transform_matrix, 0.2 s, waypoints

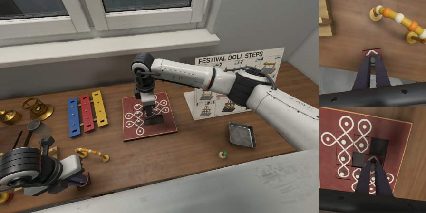R 474 -30 76, -2 0 -100, -100 0 2, 11. L 256 265 26, -1 0 -100, 31 -95 0, 11. Base. Head -11 54. Camera 141 -14 583, 57 -11 -81, -20 -98 0
right matrix: 0.003 -1.000 -0.015 0.474 -1.000 -0.003 0.003 -0.030 -0.003 0.015 -1.000 0.076; gripper: 0.011
left matrix: 0.950 0.312 -0.006 0.256 0.312 -0.950 0.002 0.265 -0.005 -0.004 -1.000 0.026; gripper: 0.011
base: 0.000 0.000 0.000
head: -0.198 0.950

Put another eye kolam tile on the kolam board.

right matrix: 0.001 -1.000 -0.004 0.510 -1.000 -0.001 0.001 -0.021 -0.001 0.004 -1.000 0.052; gripper: 0.008
left matrix: 0.953 0.302 -0.003 0.255 0.302 -0.953 0.002 0.265 -0.002 -0.003 -1.000 0.025; gripper: 0.008
